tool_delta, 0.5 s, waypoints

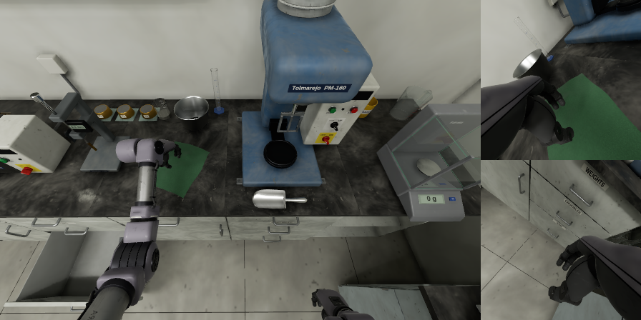R 270 812 -98, 0 90 -43, 0 43 90, 41, tips 15 19 124, 23 75 125, 5 75 125, -11 40 66, -27 38 59. L -289 677 431, -1 100 -2, -36 -2 -93, 45, tips 15 -17 124, 23 -76 125, 5 -78 125, -11 -40 66, -27 -38 59. Base. Head 0 57. Camera 1570, 0 84 54, 100 0 0

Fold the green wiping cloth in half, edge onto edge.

R500500500500500500501t500500501i500500500m500500500r500500500l500500500 L501493555502500502504t500502501i500497500m500500501r500501501l500500501 E501500
